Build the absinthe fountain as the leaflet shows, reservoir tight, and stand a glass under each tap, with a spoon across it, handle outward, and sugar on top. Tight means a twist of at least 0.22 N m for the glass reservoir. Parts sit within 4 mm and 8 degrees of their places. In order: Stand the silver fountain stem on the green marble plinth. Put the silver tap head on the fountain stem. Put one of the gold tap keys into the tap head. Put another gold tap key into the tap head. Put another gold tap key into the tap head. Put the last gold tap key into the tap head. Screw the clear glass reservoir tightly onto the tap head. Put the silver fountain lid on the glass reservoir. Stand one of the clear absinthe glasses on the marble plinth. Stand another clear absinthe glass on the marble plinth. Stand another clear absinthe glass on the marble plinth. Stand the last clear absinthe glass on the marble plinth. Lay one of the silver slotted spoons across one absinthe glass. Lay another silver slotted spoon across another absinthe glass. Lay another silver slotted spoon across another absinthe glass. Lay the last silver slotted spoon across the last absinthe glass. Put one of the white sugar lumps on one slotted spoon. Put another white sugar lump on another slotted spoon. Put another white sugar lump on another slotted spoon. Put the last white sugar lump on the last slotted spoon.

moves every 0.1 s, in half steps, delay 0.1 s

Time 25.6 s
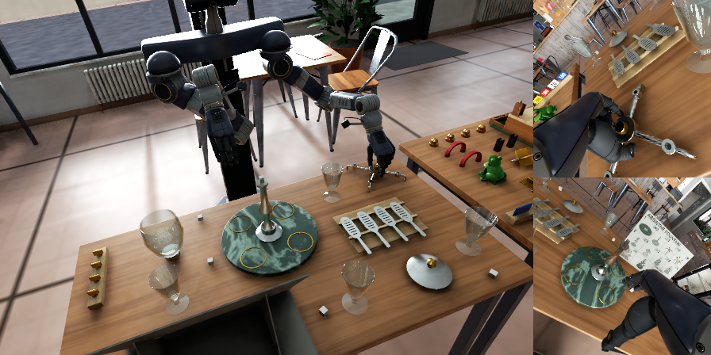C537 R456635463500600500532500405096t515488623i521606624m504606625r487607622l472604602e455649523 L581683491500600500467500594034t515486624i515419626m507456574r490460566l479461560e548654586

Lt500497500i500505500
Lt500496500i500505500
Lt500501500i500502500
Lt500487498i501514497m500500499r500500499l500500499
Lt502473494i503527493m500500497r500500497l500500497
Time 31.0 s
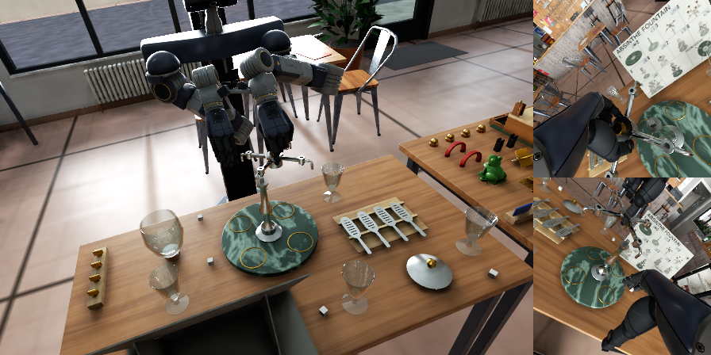C537 R456635463500600500532500405096t515488623i521606624m504606625r487607622l472604602e455649524 L490619426500600500467500594024t514480624i514428625m507455562r490458556l478458551e535597501

L467510491
L480506494
L489502498
hold
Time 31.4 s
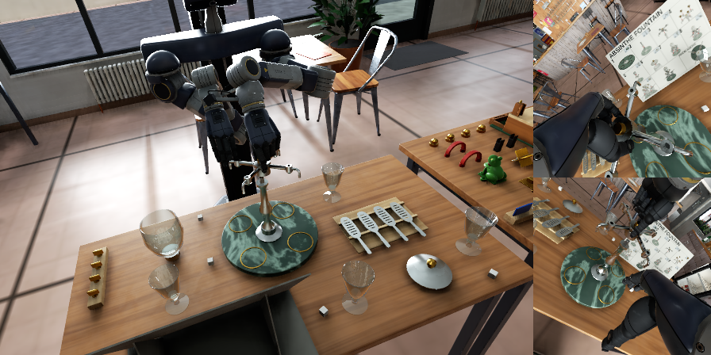C537 R456635463500600500532500405096t515488623i521606624m504606625r487607622l472604602e455649524 L483621423500600500467500594024t514480624i514428625m507455562r490458556l478458551e529598498

hold
hold
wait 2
L501496504
hold
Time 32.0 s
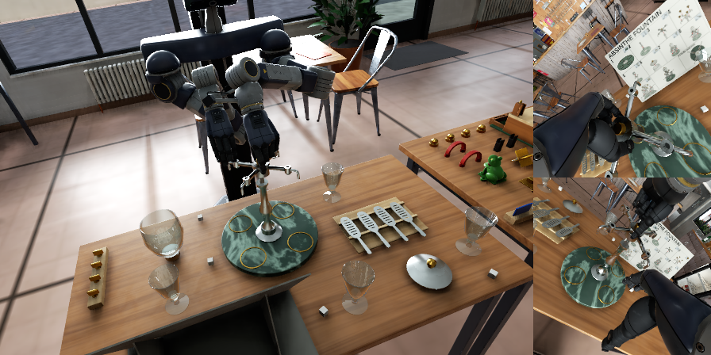C537 R456635463500600500532500405096t515488623i521606624m504606625r487607622l472604602e455649524 L482622423500600499467501594024t514480624i514428625m507455562r490458556l478458551e528598498

hold
hold
L497496503504500501500
L497498503509500502500
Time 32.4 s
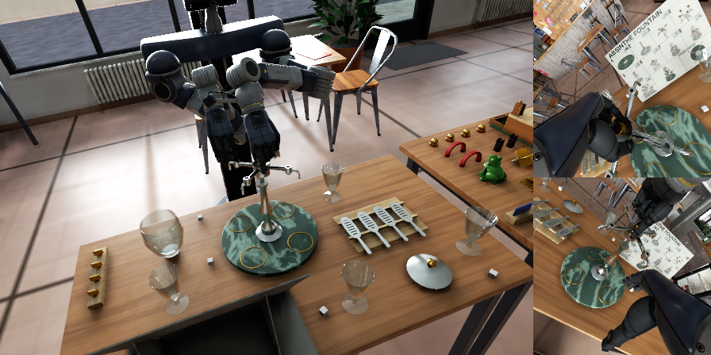C537 R456635463500600500532500405096t515488623i521606624m504606625r487607622l472604602e455649524 L483622423500600500467500594024t514480624i514428625m507455562r490458556l478458551e529598498

L496498501511502502500
L496500499511502502500
L496500499509500502500
L496500501509500502500
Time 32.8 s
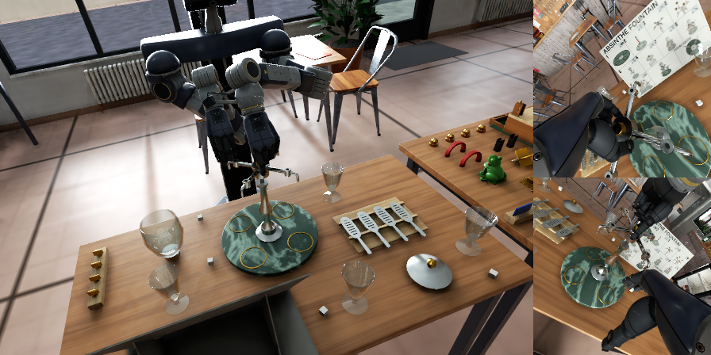C537 R456635463500600500532500405096t515488623i521606624m504606625r487607622l472604602e455649524 L482623423498600508467492594024t514480624i514428625m507455562r490458556l478458551e526598497

L498498500511502502500
L496498501509502502500
L496498501504500501500
hold
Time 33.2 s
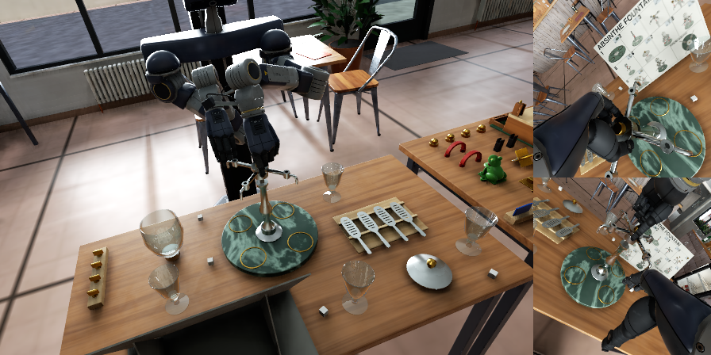C537 R456635463500600500532500405096t515488623i521606624m504606625r487607622l472604602e455649524 L481624423496599514468485594024t514480624i514428625m507455562r490458556l478458551e523597496

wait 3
L498498502
L498500502
L498502502
L498502502
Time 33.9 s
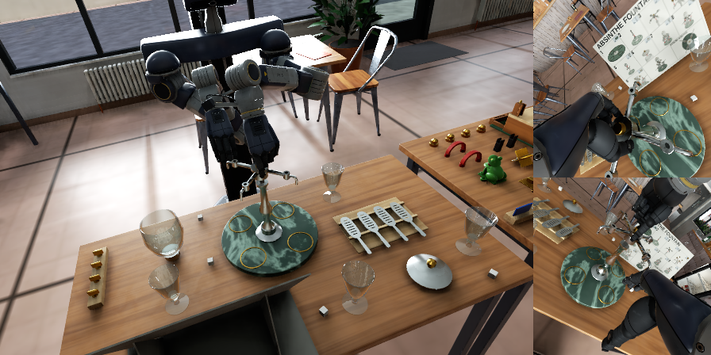C537 R456635463500600500532500405096t515488623i521606624m504606625r487607622l472604602e455649524 L481624423496599515468485594024t514480624i514428625m507455562r490458556l478458551e523597496

L498500502
L500500502
L500502502
L500502502
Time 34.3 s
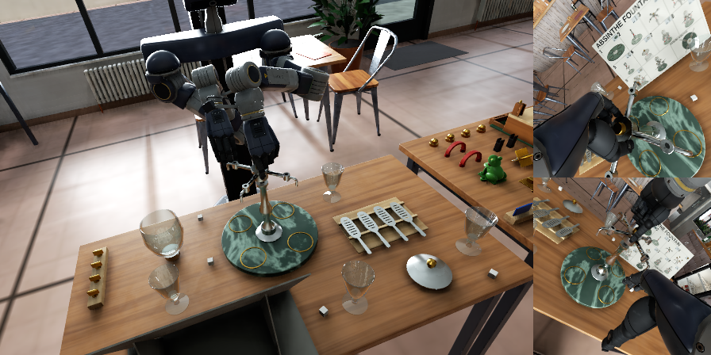C537 R456635463500600500532500405096t515488623i521606624m504606625r487607622l472604602e455649524 L481625423496599515468485594024t514480624i514428625m507455562r490458556l478458551e523598496

hold
hold
Lt504462487i506534488r500499499
hold
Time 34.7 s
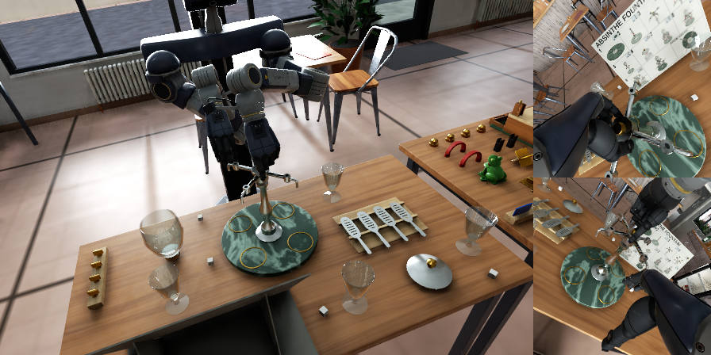C537 R456635463500600500532500405096t515488623i521606624m504606625r487607622l472604602e455649524 L481626423496599515468485594024t514480624i514428625m507455562r490458556l478458551e524599496

L498496502
hold
hold
L498498502
L498502502
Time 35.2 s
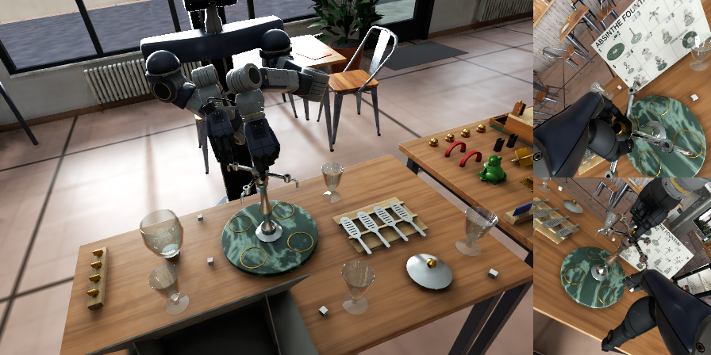C537 R456635463500600500532500405096t515488623i521606624m504606625r487607622l472604602e455649524 L481626423496599515468485594024t514480624i514428625m507455562r490457555l478458551e524599496

L498504502e502498502
L500504502
L498502502
L498502502
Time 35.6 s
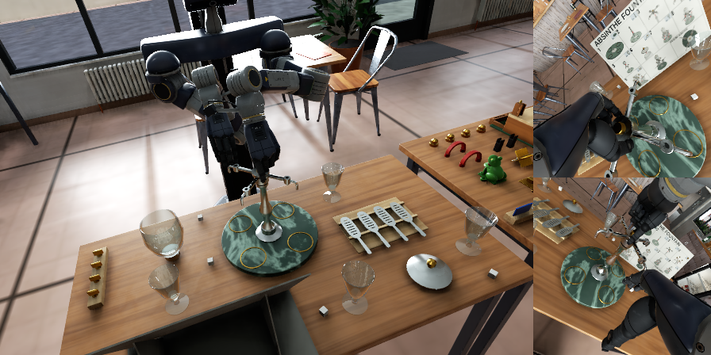C537 R456635463500600500532500405096t515488623i521606624m504606625r487607622l472604602e455649524 L481628423496599515468485594023t514479624i515427625m507455562r490457555l478458551e524599496

L498502502
L498502502
L498504500
L498504500
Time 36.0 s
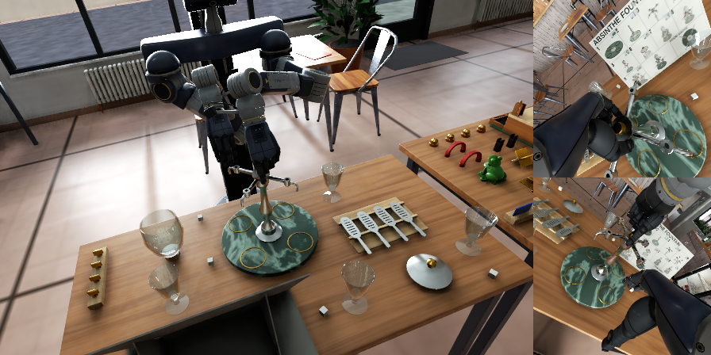C537 R456635463500600500532500405096t515488623i521606624m504606625r487607622l472604602e455649524 L481629423496599515468485594023t514479624i515428625m507455562r490457555l478458551e524600496

hold
hold
hold
L498502502502500500500t502481496i502518496
L498500502t500499500i500500501
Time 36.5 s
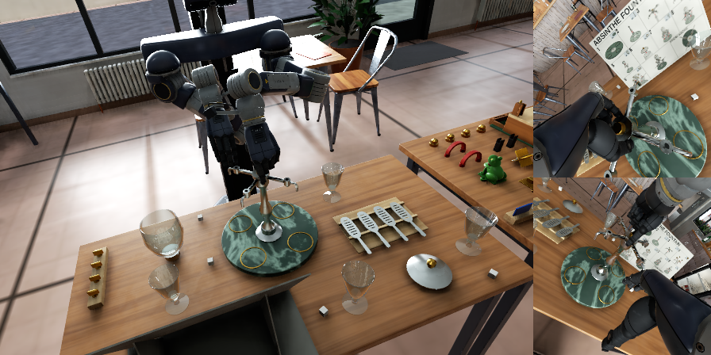C537 R456635463500600500532500405096t515488623i521606624m504606625r487607622l472604602e455649524 L481629423496599514468486594023t514480624i515428625m507455562r490457555l478458551e524600496

Lt500501500i500499500
Lt500502500i500497500
Lt500503499i500497499
Lt501507500i500492500m500501503r500501502l500501501
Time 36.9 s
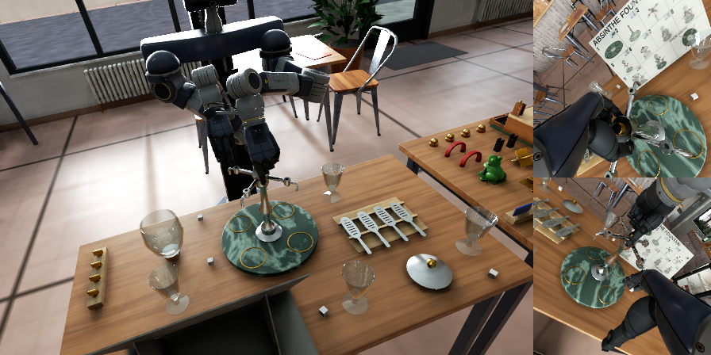C537 R456635463500600500532500405096t515488623i521606624m504606625r487607622l472604602e455649524 L481629423496599515468485594028t513483624i514426625m507455562r490457555l478458551e524600496

Lt501515500i500485500m500501507r500502506l500502505
Lt501512500i500488500m500501508r500501504l500501504
Lt501507500i501493500m500501507r500503504l501502504
Lm500500505r500501505l501501504
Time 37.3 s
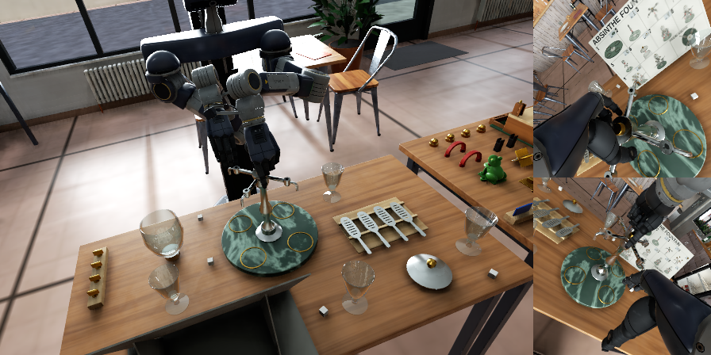C537 R456635463500600500532500405096t515488623i521606624m504606625r487607622l472604602e455649524 L481630423496599515468485593046t514495624i514412625m507456569r490459560l478460554e524600496

Rm500499500 Ll501501504
Ri498500500m500485500r500492501l500499501
Ri496500500m500453485r500462496l502480507 Lm499500501r500500502
Ri495500500m501445465r502437471l505448498 Ll500500501
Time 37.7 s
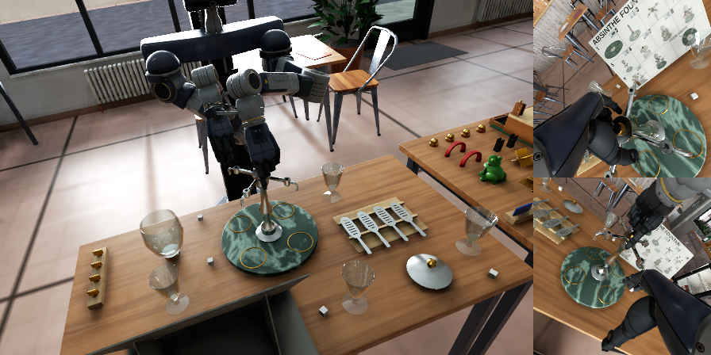C537 R456635463500600500532500405096t515488623i521606624m504603625r487605622l472604602e455649524 L481629423496599515468485593048t515496624i515411625m507456573r490460565l479461559e524600496

Rm502457453r502445450l507437472
Ri498500500m502481463r502472451l505457452
Rr501495472l503484462
Rl500501482
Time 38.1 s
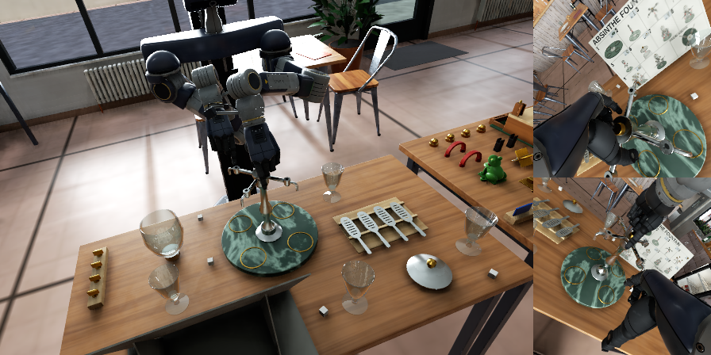C537 R456635463500600500532500405072t515488623i516604624m506545580r489540577l479539580e455649524 L481629423496599515468485593048t515496624i515411625m506457574r490460566l479461559e524600496

Rr500501497l500501495
R494500499t500508501i499492501r500500498l500501496 L500494502
R483500496t500512501i499489501e507494496 L501488504
R465498489t500513501i500488501e515484495 L498478502
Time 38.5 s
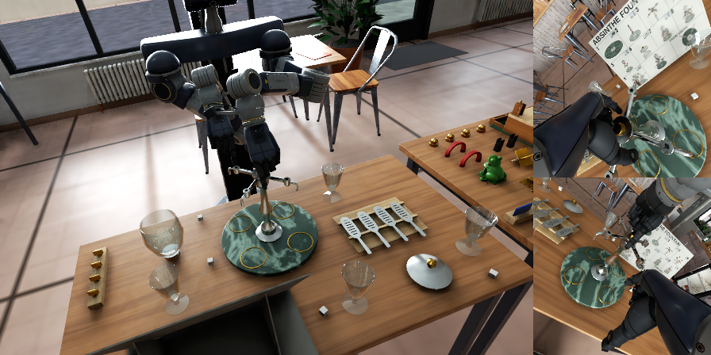C537 R455635462500600500532500405069t515489623i515604624m506543575r490541567l478539561e455649523 L481629423496599515468485593048t515496624i515411625m506457574r490460566l479461559e524600496

R442498480t500513500i500487500e522470487 L498466502
R427498473t500513500i500487500e526456480 L498454502
R418502470500498500500t500513500i500487500e531442475 L500450502
R416502469t500513500i500487500e532430467 L501452504
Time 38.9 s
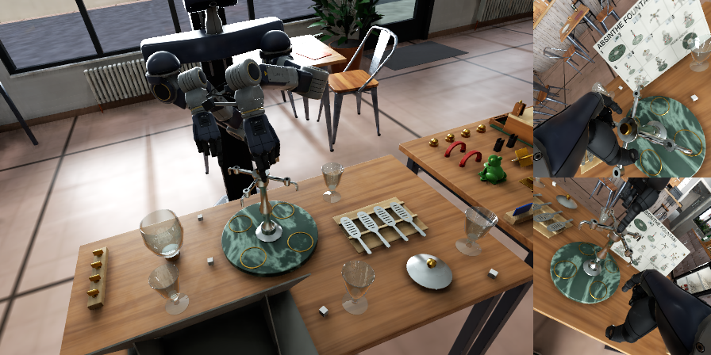C537 R444635458500600500532500405043t515506624i515586625m506543575r490540566l478539559e459643521 L482622423496599515468485593048t515496624i515411625m506457574r490460566l479461559e523596496

R416502469498498500500t500511500i500488500e528420457 L505454505498502500500
R418502469t500509500i500495500e520412449 L510458508496504499500
R420502468t500507500i500495500e510408441 L521464512494506499500
R419502466t500501499i500495499m500500499e498404435 L530474516492510500500
